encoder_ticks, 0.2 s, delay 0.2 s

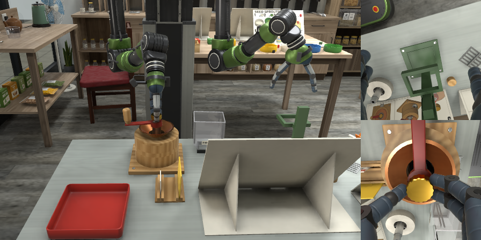R joints -28 -2 119 -16 -80 -158, 458 -56 922, 0 0 -100, -100 -5 0, 28, tips 0 -26 145, 12 20 146, -12 20 146. L joints 32 -3 133 -23 -96 -152, 365 447 990, 0 0 -100, 36 93 0, 126, tips 0 75 145, 12 -74 147, -12 -74 147. Torso joints 656. Base. Camera 1419 -36 1356, -90 6 -43, 6 100 1
1732,2024,3407,1865,1132,254,28,0,-26,145,12,20,146,-12,20,146,2409,2013,3564,1784,957,316,126,0,75,145,12,-74,147,-12,-74,147,656,0,0,2048

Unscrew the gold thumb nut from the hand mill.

1745,2023,3414,1915,1144,181,13,0,-11,141,12,8,143,-12,8,143,2409,2013,3564,1784,957,316,126,0,75,145,12,-74,147,-12,-74,147,656,0,0,2048
